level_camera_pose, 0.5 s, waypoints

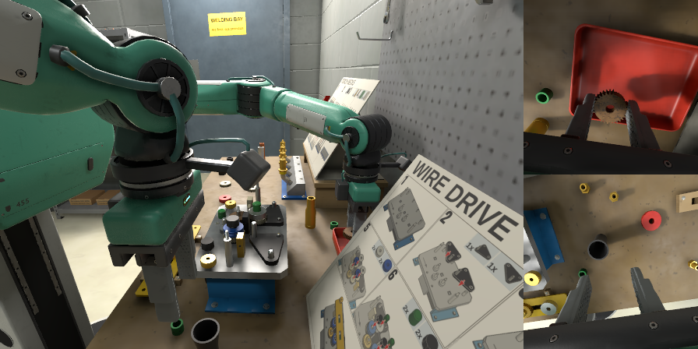R -99 216 231, 0 100 0, -7 0 -100, 48. L 188 323 496, 0 100 0, -8 0 -100, 38. Base. Camera 379, -1 36 93, 100 4 0
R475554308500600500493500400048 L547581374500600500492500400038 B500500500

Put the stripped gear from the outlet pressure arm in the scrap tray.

L548586373500600500493500400000
